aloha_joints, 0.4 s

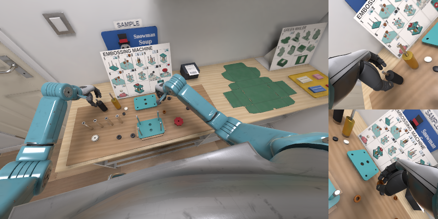R joints 30 15 -36 101 11 -78 21, 508 -103 113, 4 -6 -100, 96 29 2, 12, tips 15 34 124, 24 61 125, 6 62 124. L joints 34 26 -20 86 28 -70 8, 575 266 119, 0 0 -100, -99 16 0, 50, tips 15 -15 124, 24 -80 126, 6 -79 125. Torso joints 382. Base. Camera 112 -17 624, 52 -13 -85, -24 -97 0
[0.601, 0.454, -0.357, 1.506, 0.497, -1.223, 0.145, 0.52, 0.015, -0.015, 0.124, 0.024, -0.080, 0.126, 0.006, -0.079, 0.125, 0.517, 0.260, -0.627, 1.771, 0.187, -1.366, 0.365, 0.13, 0.015, 0.034, 0.124, 0.024, 0.061, 0.125, 0.006, 0.062, 0.124, 0.382, 0.000, 0.000, 0.000]

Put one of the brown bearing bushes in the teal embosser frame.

[0.600, 0.454, -0.357, 1.509, 0.497, -1.224, 0.146, 0.52, 0.016, -0.014, 0.124, 0.024, -0.079, 0.126, 0.006, -0.079, 0.125, 0.565, 0.182, -0.910, 1.987, 0.029, -1.686, 0.619, 0.00, 0.016, 0.047, 0.120, 0.022, 0.054, 0.123, 0.006, 0.056, 0.122, 0.381, 0.000, 0.000, 0.000]
